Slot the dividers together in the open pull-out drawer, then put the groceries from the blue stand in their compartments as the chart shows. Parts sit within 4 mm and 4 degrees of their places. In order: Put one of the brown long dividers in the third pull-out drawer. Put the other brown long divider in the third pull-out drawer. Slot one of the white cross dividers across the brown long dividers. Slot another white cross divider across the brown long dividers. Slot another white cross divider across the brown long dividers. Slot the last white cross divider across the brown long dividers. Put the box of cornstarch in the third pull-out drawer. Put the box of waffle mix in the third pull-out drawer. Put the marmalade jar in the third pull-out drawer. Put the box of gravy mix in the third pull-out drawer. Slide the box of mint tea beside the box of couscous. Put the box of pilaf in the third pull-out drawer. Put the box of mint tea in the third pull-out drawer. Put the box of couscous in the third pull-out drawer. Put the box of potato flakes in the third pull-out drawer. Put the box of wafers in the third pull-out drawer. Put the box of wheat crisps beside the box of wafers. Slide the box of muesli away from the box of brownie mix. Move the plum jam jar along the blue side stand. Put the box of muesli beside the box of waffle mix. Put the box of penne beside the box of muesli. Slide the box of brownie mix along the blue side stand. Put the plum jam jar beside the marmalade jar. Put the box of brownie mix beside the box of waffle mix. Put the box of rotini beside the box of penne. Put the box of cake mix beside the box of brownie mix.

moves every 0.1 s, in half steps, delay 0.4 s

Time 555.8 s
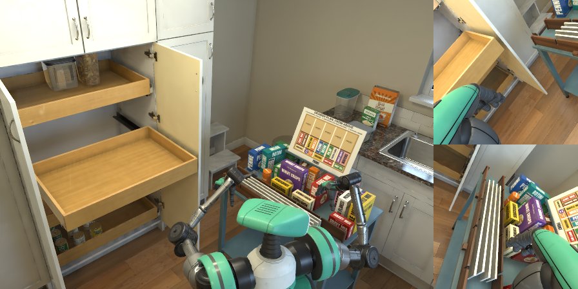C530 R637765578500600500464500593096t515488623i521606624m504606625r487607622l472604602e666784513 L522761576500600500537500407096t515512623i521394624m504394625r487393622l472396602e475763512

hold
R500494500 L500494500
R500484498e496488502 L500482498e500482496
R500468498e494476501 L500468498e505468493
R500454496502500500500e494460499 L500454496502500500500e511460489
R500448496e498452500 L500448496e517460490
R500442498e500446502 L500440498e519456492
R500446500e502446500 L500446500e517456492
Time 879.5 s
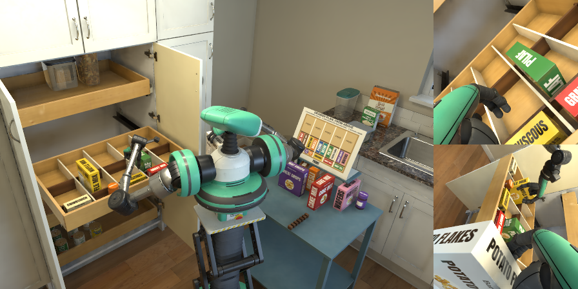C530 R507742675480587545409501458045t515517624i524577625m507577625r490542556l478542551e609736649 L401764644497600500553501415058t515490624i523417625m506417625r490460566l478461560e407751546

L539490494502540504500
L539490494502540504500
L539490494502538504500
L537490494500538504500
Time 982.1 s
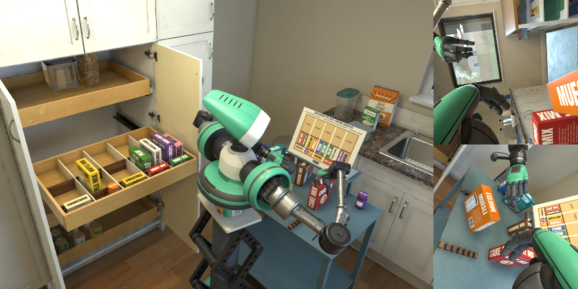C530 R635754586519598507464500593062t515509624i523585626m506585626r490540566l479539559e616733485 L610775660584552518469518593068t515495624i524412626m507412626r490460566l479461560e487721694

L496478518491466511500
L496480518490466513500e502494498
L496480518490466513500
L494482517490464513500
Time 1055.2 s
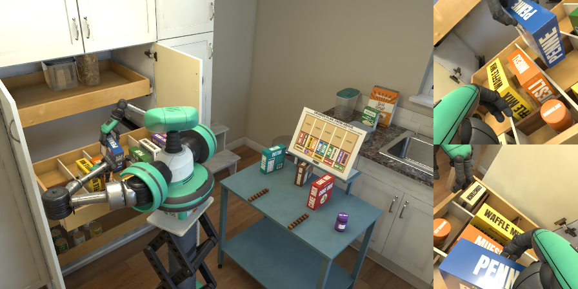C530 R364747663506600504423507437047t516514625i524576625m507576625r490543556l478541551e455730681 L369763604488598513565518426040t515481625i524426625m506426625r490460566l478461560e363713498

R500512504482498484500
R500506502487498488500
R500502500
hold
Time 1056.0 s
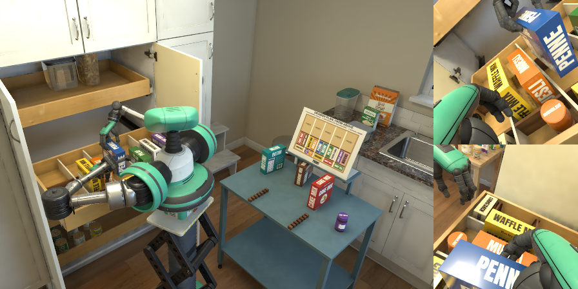C530 R365753664526594481426507433047t515514625i523576625m507576624r490543556l478541551e446729676 L369763604488598513565517426040t515481625i524426625m506426625r490460566l478461560e363713498

R498510502493504491500
R498512502489504489500
R498510500491502491500
R500506500495502495500
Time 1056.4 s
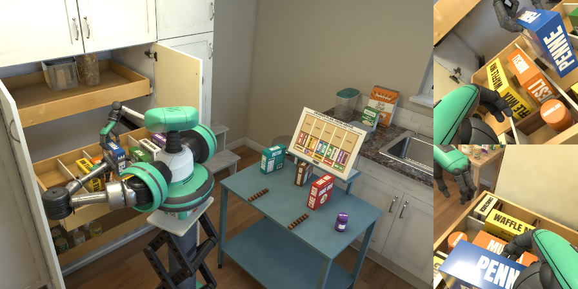C530 R365753664527594480426507433047t515514625i523576625m507576624r490543556l478541551e446730676 L369763604488598513565517426040t515481625i524426625m506426625r490460566l478461560e363713498

hold
hold
hold
hold
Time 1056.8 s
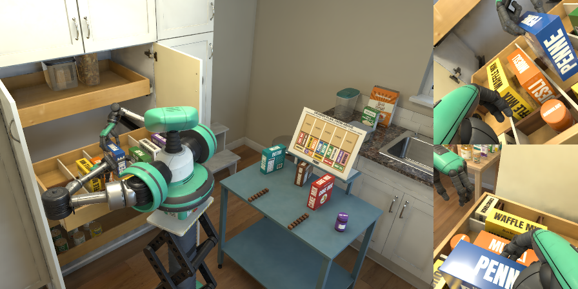C530 R365756664533591474425508435047t516514625i523576625m507576624r490543556l478541551e443730674 L369763604488598513566517426040t515481625i524426625m506426625r490460566l478461560e363713498

R500516500500496500500
R498536500502494500500
R498554500
R498558500
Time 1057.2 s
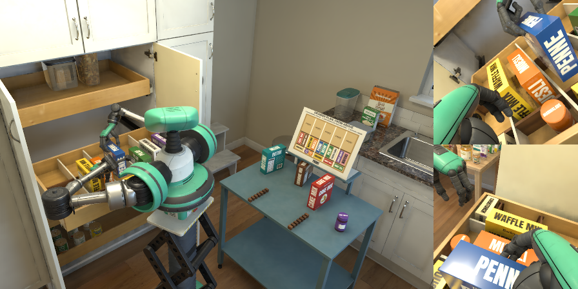C530 R365756664532591473424508435047t516514625i523576625m507576624r490543556l478541551e443730674 L369763604488598513565517426040t515481625i524426625m506426625r490460566l478461560e363713498

R500560500
R502556500
R500546500500500500500
R500534500
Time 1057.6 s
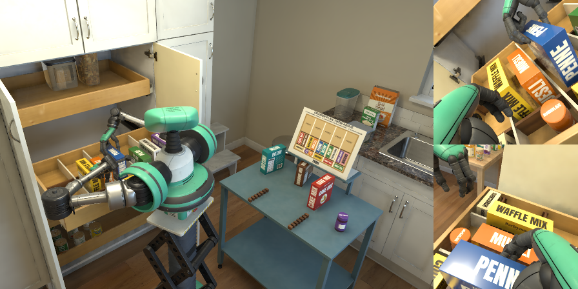C530 R364765664533591475426508433047t516514625i523576625m507576624r490543556l478541551e443732673 L369763604488598513566517426040t515481625i524426625m506426625r490460566l478461560e363713498

R500516500
R500504498
hold
hold
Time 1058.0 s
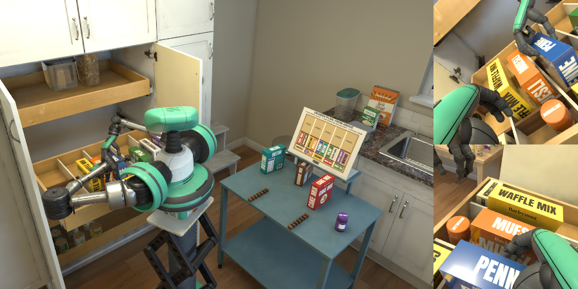C530 R365776664533591475426508433047t516514625i523576625m507576624r490543556l478541551e443737671 L369763604488598513565517426040t515481625i524426625m506426625r490460566l478461560e363713498

R500502498t501525496i499490498m499488496 Lt500505500i500495500m500495500
Rt499500500i500499500m500499500 Lt500511500i500489500m500489500
Rt500499500i500501500m500501500
Rt500499500i500502500m500502500
Ri500502500m500502500
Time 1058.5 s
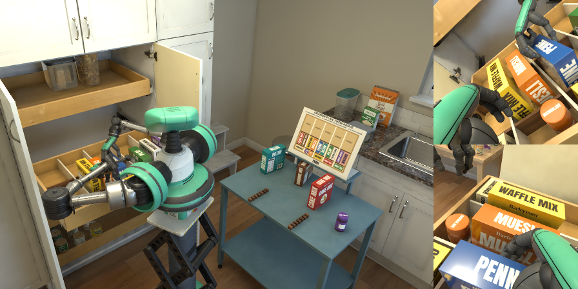C530 R365777664533591475426508433047t516514625i523575625m507576624r490543556l478541551e443737671 L369763604488598513565518426040t515481625i524426625m506425625r490460566l478461560e363713498

Rt500499500i500503500m500503500
Rt500495499i500507500m500508500r500500503l500499501
R500500500t500497499i500505500m499510501r500499504l501498505
Rt499500500m499509501r500497505
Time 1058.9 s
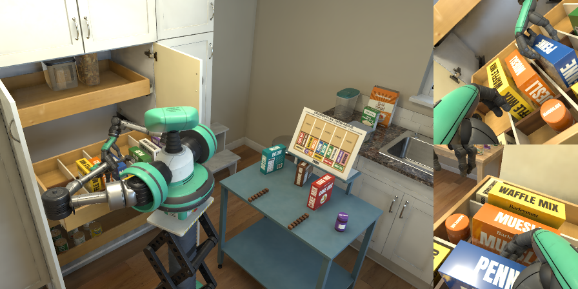C530 R365777664533591475426508433053t516510625i523577625m507578624r490543556l478541551e443737671 L369763604488598513565518426061t515491625i524415625m506415625r490460566l478461560e363713498

Rt499503500m499506501r500498505
Rr500500504l500500502
Rt500502500m499501500r500501503l500500502
Rr500500502
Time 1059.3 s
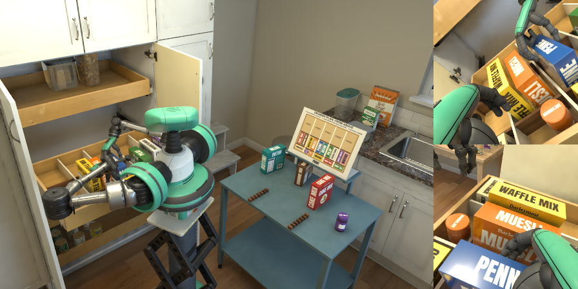C530 R365778664533591475426508433063t516507624i523583625m507586625r490542559l479540554e443737671 L369763604488598513565518426062t515492625i524415625m506415625r490460566l478461560e363713498

Rm500499500r500500502l500500502
Rm500498500r500499501
Rr500499501
R500488500m500498499 L498498504498506500500
R500470500m500498499 L494496513498514502500e499490506
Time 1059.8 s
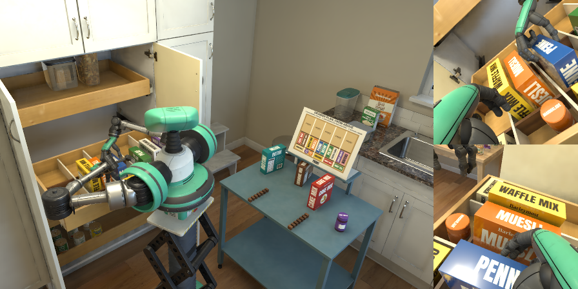C530 R365778664533591475426508433062t515510624i523583625m506589626r490541565l478539558e443737671 L369763604488598513565518426062t515492625i524415625m506415625r490460566l478461560e363713498

R500444500 L491492525496522504500e497486512
R502426498m501499500 L488492533493530505500e494484513
R513418495504498504500e514476522 L486490537493534507500
R530426487509496511500m500499501e538490533 L486494537493536507500
R546440481514494520500m500498500 L486488537493536505500
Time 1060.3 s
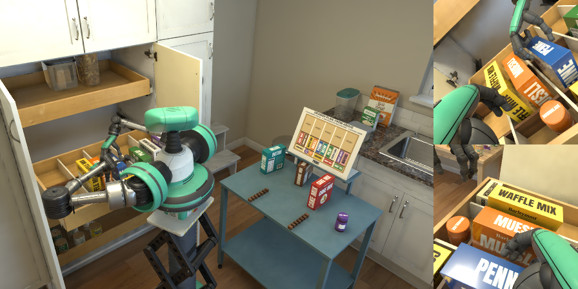C530 R365772664533591475426508433060t515510624i523583625m506586625r490540566l478539559e443735671 L368762606488599512559517421062t515492625i524415625m506415625r490460566l478461560e362711499

R559470475517492524500m500498500 L486492537493536505500
R566488471519490526500 L488492537493536505500
R566494469519490528500 L486492537495536505500
R566496471519490528500 L484490536495536505500
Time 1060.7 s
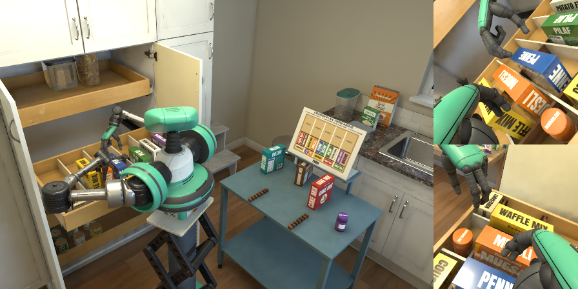C530 R368758662529594479427507432060t515510624i523583625m506585625r490540566l478539559e447733675 L366761613487599510539514409062t515492625i524415625m506415625r490460566l478461560e362709502

R566496471519490526500 L484490536493536507500
R564494469519490526500 L486490537493536507500
R564496471519490526500 L486492537493534507500
R555496474517492524500 L486492537493534507500
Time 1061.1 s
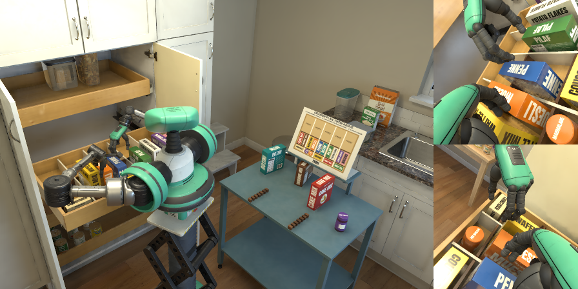C530 R380755657510599494431503428059t515510624i523583625m506583625r490540566l478539559e464736682 L363759621485599508514511402062t515492625i524415625m506415625r490460566l478461560e361706507

R543498479512492518500 L486492537493536507500
R528498487507494511500 L484492536493536505500
L482492536493536505500e502506553
L483492538493536507500e506502555
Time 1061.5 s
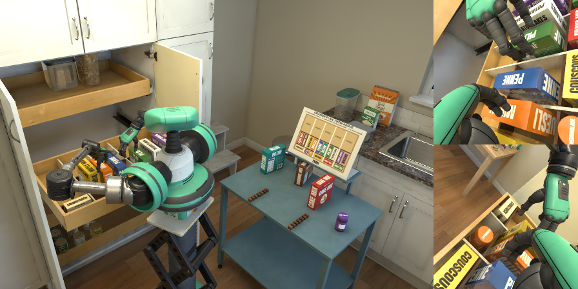C530 R392754651491599509436501423059t515510624i523583625m506583625r490540566l478539559e483736686 L360758628483598507489505401062t515492625i524415625m506415625r490460566l478461560e360705515

R498500500 L485492539493536507500
L486492537493536507500
L486498535493536507500
L486492537493534507500
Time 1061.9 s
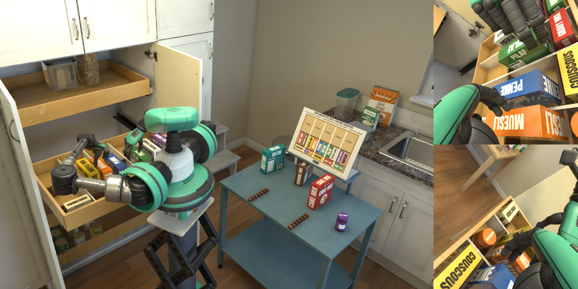C530 R397753649484598513438500421059t515510624i523583625m506583625r490540566l478539559e492733686 L357756636481598507464499407062t515492625i524415625m506415625r490460566l478461560e360707525

L486490537493534505500
L488492531493530505500
L491494523495524505500
L494496515498516504500
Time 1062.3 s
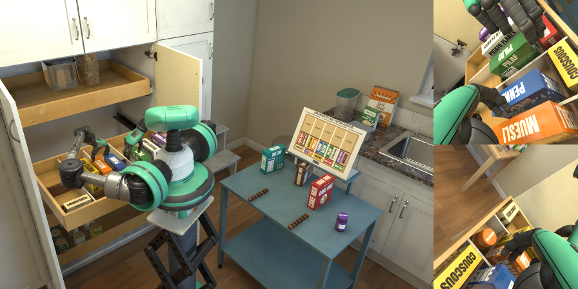C530 R397754649484598513438500421059t515510624i523583625m506583625r490540566l478539559e493732686 L354755644478597507441493419062t515492625i524415625m506415625r490460566l478461560e362708538

hold
hold
hold
L500520498
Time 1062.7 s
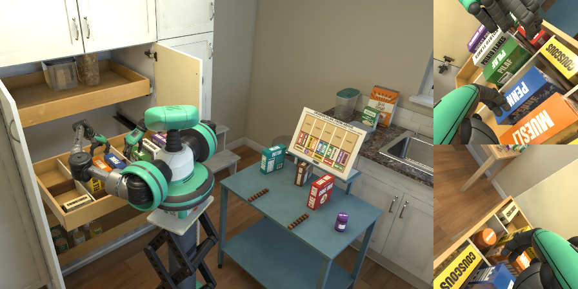C530 R397754649484598513438500421059t515510624i523583625m506583625r490540566l478539559e493732686 L352753649477597508427488433062t515492625i524415625m506415625r490460566l478461560e367708552

L502542498498500500500
L502552498
L502548500
L500546500
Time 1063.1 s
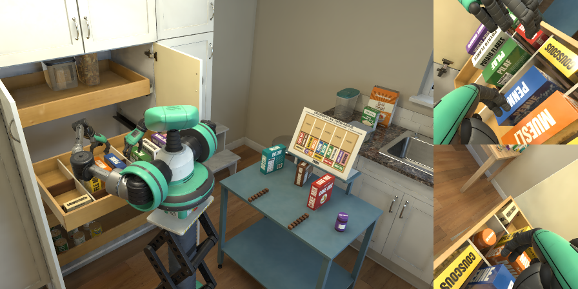C530 R397753649484598513438500421059t515510624i523583625m506583625r490540566l478539559e493732686 L352753650476597508426487434062t515492625i524415625m506415625r490460566l478461560e369708554

L500544498
L500540498
L500534498
L500522500
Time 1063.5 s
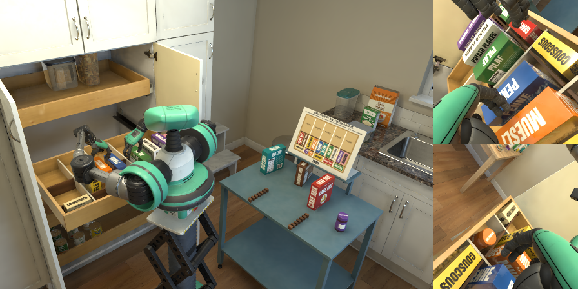C530 R397754649484598513438500421059t515510624i523583625m506583625r490540566l478539559e493732686 L352765650477597507426487434062t515492625i524415625m506415625r490460566l478461560e369714554

Lt500501499
hold
hold
Lt500497500i500503500m500503500
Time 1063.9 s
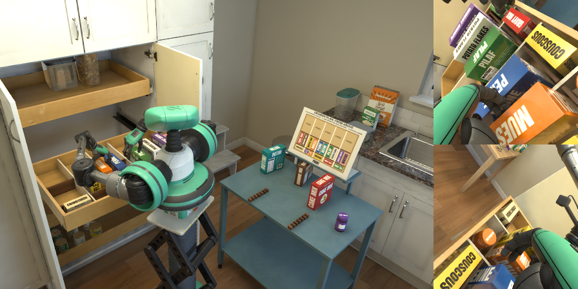C530 R397753649484598513438500421059t515510624i523583625m506583625r490540566l478539559e493732686 L352771650477597507426487434061t515491625i524415625m506415625r490460566l478461560e369717554

Lt500494500i500505500m500505500
hold
Lt500495500i500505500m500505500
Lt500501500i499500500m500505500
Lt500493500i499504500m500503500
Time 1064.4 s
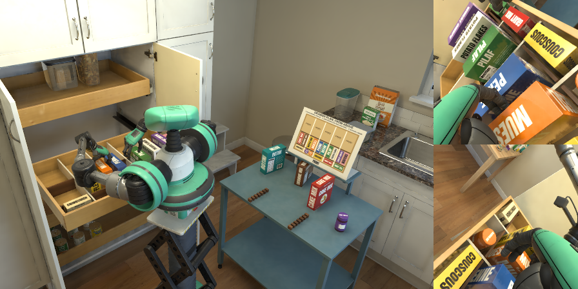C530 R397753649484598513438500421059t515510624i523583625m506583625r490540566l478539559e493732686 L352772650477597507426487434058t515489624i524417625m506416625r490460566l478461560e369718554

Lt501475496i499512499m500510498r500499498l501499498
Lt503460489i499520497m500517495r500500497
Lt504457485i498522495m499520493l501500497
Lt504457485i498524495m499523493r500500497l500500497
Li498525494r500500497
Lr500500497l500500498
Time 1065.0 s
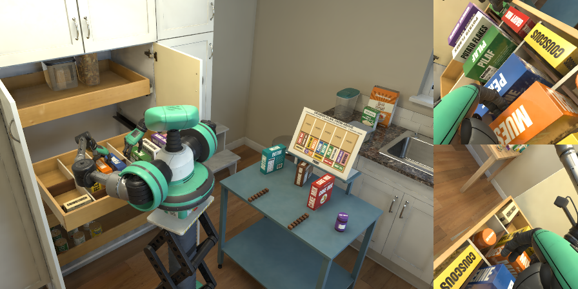C530 R397753649484598513438500421059t515510624i523583625m506583625r490540566l478539559e493732686 L352772650477597507426487434050t515485624i523420626m506420625r490460566l479461559e369718554

L500498500t504457484r500500497l500499498
L498496498
L496494498i498524495r499499497l500499498
L495498495
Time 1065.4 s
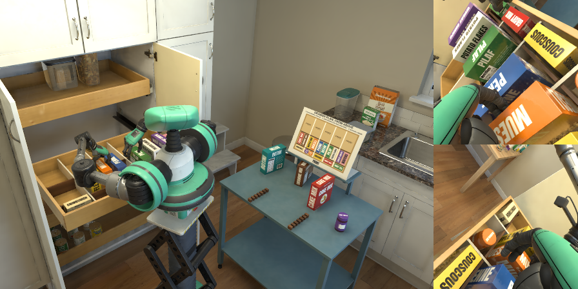C530 R397753649484598513438500421059t515510624i523583625m506583625r490540566l478539559e493732686 L352772650477597507426487434047t516483624i524421625m506421625r491460561l479460555e369718554

L496502498
L498504498r500499499l500499498
L500504498500498500500
hold
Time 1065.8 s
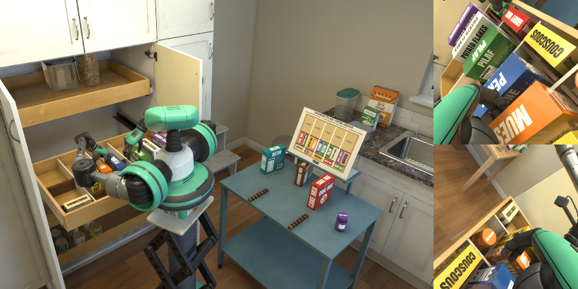C530 R397754649484598513438500421059t515510624i523583625m506583625r490540566l478539559e493732686 L351772649477597507426487434047t516483624i524421625m506421625r490459558l479459553e369718553

Lr500498499
Lt503467490i498518496m500517495r500499499
Lt501488498i499506499m500506499r500501500
Lt500501500i500499500m500499500
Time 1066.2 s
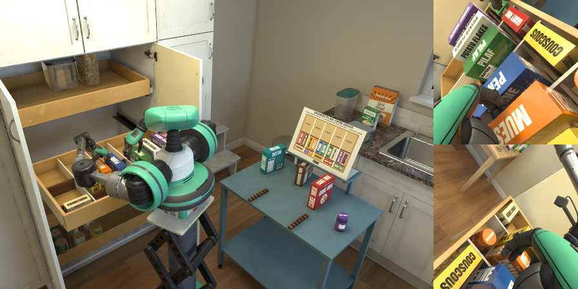C530 R397753649484598513438500421059t515510624i523583625m506583625r490540566l478539559e493732686 L351772649477597508426487434047t515483624i524421625m506421625r490459557l478458551e369718553

Lt500501500
Lt500501500i500498500m500498500
L498502500t500501500i500498500m500498500
Lt501505500i500495500m500495500r500500502l500501501
Lt500508500i500494500m500493500r500501504l500501503
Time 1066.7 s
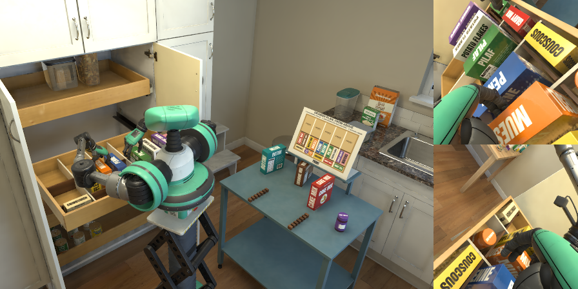C530 R397753649484598513438500421059t515510624i523583625m506583625r490540566l478539559e493732686 L351772649477597507426487433051t515486624i524419625m506419625r490459556l478458551e369718553

Li500497500m500496500r500501507l501502506
Li500501500m500501500
Lt500501500i500503500m500504500r500500504l500500502
Li500503500r500500502l500500502
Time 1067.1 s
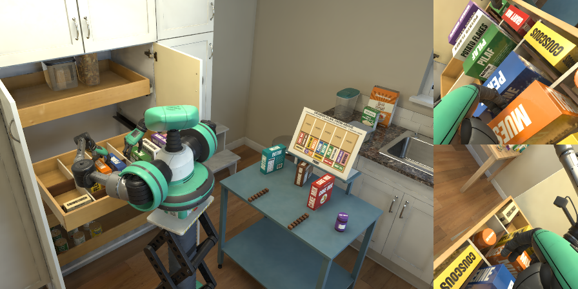C530 R397753649484598513438500421059t515510624i523583625m506583625r490540566l478539559e493732686 L351772649477597507426487433058t515488624i524415625m506415625r490459557l478459551e369718553

Lt501499500r500500502l500501502
Ll501501503
Lt501499500r500500501
Lt500499499
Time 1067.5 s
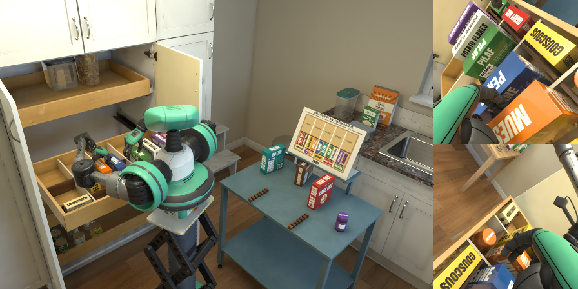C530 R397753649484598513438500421059t515510624i523583625m506583625r490540566l478539559e493732686 L351772649477597507426487433062t515492625i524416625m506416625r490460564l478460557e369718553

hold
Lt500499500
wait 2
L500496498
L500480498t500501500e496482498
L500458500
L500436498
L501426492502498500500
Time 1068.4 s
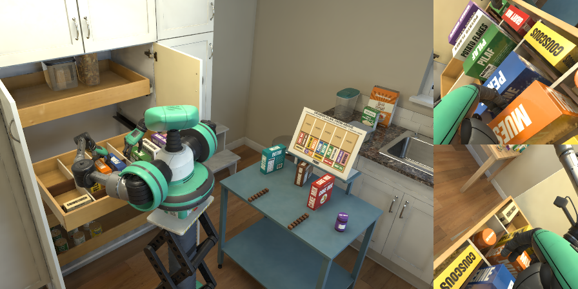C530 R397753649484598513438500421059t515510624i523583625m506583625r490540566l478539559e493732686 L351772649477597507426487434058t515489624i524416625m506416625r490460566l479461559e369718553

L498434464505490505500
L496454431509482507500
L495476405511476507500e461484367
L496494395513474508500e474488358
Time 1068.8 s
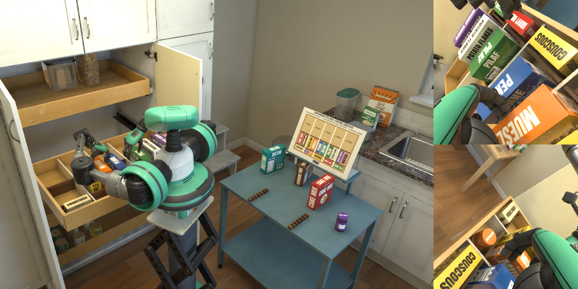C530 R397754649484598513438500421059t515510624i523583625m506583625r490540566l478539559e493732686 L351765649477597507426487434058t515489624i524416625m506416625r490460566l479461559e368714553

L498502395515472510500e488494362
L500502397515472510500e501498367
L502502398513472510500e515496369
L500502397513474510500
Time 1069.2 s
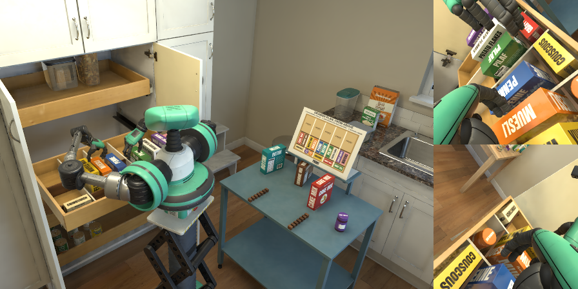C530 R397754649484598513438500421059t515510624i523583625m506583625r490540566l478539559e493732686 L350755638471595510435488425059t515490624i524416625m506416625r490460566l479461559e361709535

L500500399513474510500
L499510403511476507500
L499502423509480507500
L498500445507484505500
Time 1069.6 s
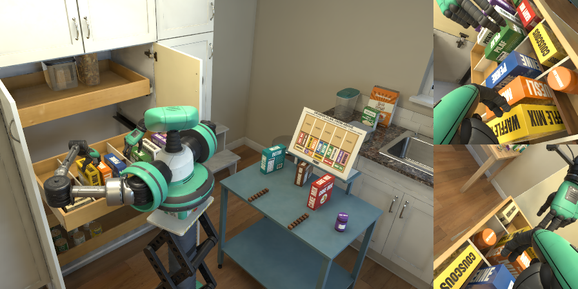C530 R397754649484598512438500421059t515510624i523583625m506583625r490540566l478539559e493732686 L349755616462591513452493412059t515490624i524416625m506416625r490460566l479461559e361709506

L499500472
hold
hold
R500500500
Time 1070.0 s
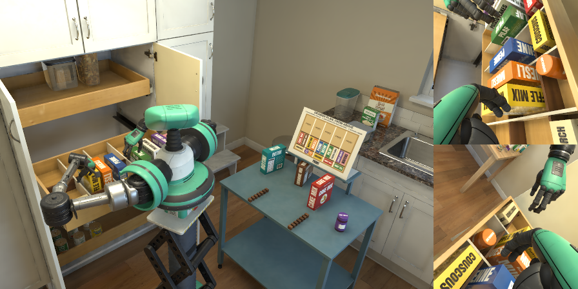C530 R397753649484598513438500421059t515510624i523583625m506583625r490540566l478539559e493731686 L348755597454587514468499405059t515490624i524416625m506416625r490460566l479461559e368709484

hold
hold
B500499498
B499498491
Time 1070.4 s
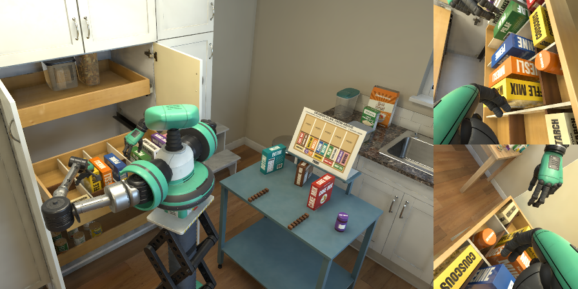C530 R397753649484598513438500421059t515510624i523583625m506583625r490540566l478539559e493731686 L347755594452587514472500404059t515490624i524416625m506416625r490460566l479461559e371710480

B498496481
B497493470
B496490461
B495488451
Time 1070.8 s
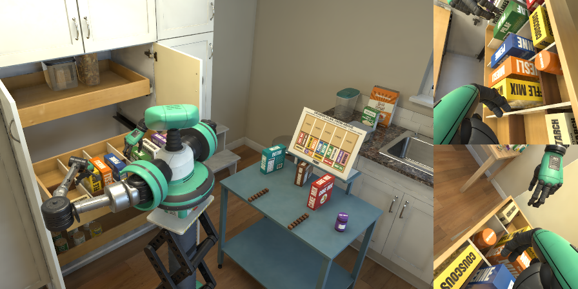C530 R397753649484598513438500422059t515510624i523583625m506583625r490540566l478539559e493731686 L347755594452587514471500404059t515490624i524416625m506416625r490460566l479461559e371710481

B494486443
B494484435
B493483428
B492482422
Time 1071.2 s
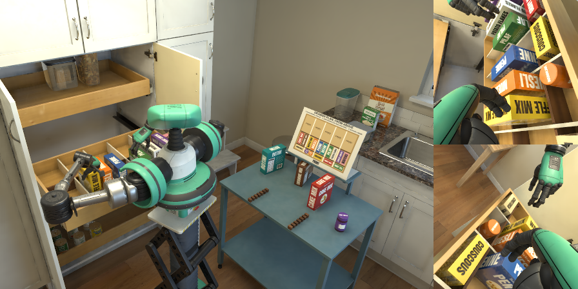C530 R408754657486598514431500428059t515510624i523583625m506583625r490540566l478539559e505731685 L353755607454587519463500407059t515490624i524416625m506416625r490460566l479461559e367710490

B491481419
B491480416
B491479414
B491479414
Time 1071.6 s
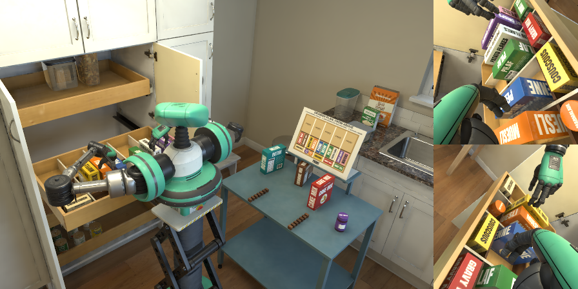C530 R432754670488598517418500442059t515510624i523583625m506583625r490540566l478539559e531731680 L368755631458587527446500416059t515490624i524416625m506416625r490460566l479461559e360710512

B491480415
B491481418
B492481422
B492482427
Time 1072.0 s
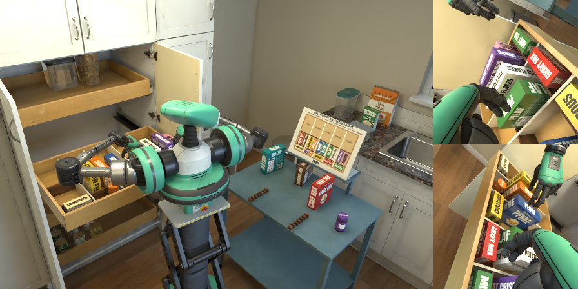C530 R465754680493598519407500463059t515510624i523583625m506583625r490540566l478539559e563731665 L394755657466587536427500431059t515490624i524416625m506416625r490460566l479461559e357710543

B493484433
B494486441
B495488449
B496490458
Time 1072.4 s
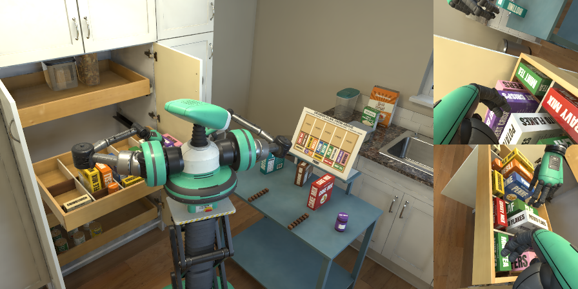C530 R498754681497598520401500485059t515510624i523583625m506583625r490540566l478539559e590731644 L424755675475587543413500450059t515490624i524416625m506416625r490460566l479461559e362710573

B497492468
B498495479
B499498489
L498500500 B500499494
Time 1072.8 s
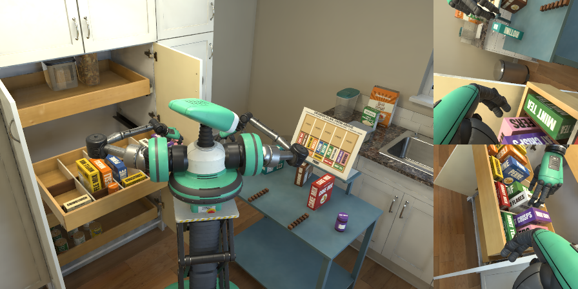C530 R521754678500598520400500502059t515510624i523583625m506583625r490540566l478539559e607731625 L447755683482587546406500465059t515490624i524416625m506416625r490460566l479461559e370710595

B501497489
B503495480
B505493469
B506491459
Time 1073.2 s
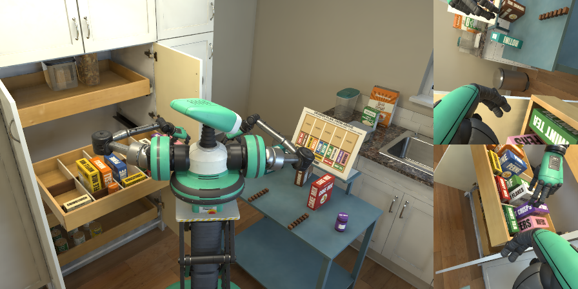C530 R529754675501598520400500507059t515510624i523583625m506583625r490540566l478539559e613731617 L455755685485587547405500470059t515490624i524416625m506416625r490460566l479461559e374710602

B507489449
B508487441
B509486434
B510484428
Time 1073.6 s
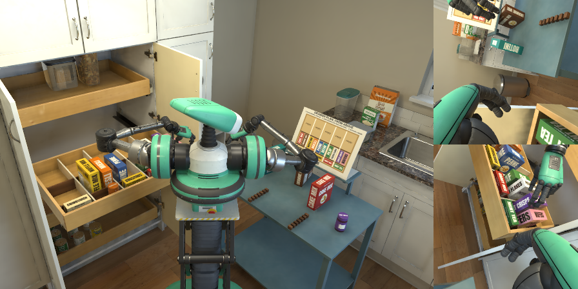C530 R537753675503598520401500514059t515510624i523583625m506583625r490540566l478539559e617731612 L464755689488587548403500476059t515490624i524416625m506416625r490460566l479461559e377710610

B511483422
B511481418
B511481416
B511481415
